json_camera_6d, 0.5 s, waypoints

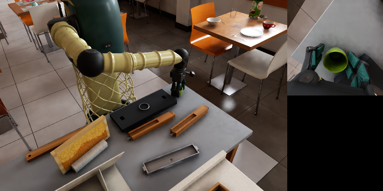R 206 -30 1245, 5 77 64, -48 58 -66, 72. Base. Camera 810, -5 -77 -64
{"arm": {"position": [0.206, -0.030, 1.245], "rotation": [0.875, 0.271, -0.402, -0.481, 0.579, -0.658], "gripper": 0.072}, "base": [0.000, 0.000, 0.000]}

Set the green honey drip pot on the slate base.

{"arm": {"position": [0.206, -0.029, 1.246], "rotation": [0.875, 0.270, -0.401, -0.481, 0.579, -0.659], "gripper": 0.035}, "base": [0.000, 0.000, 0.000]}
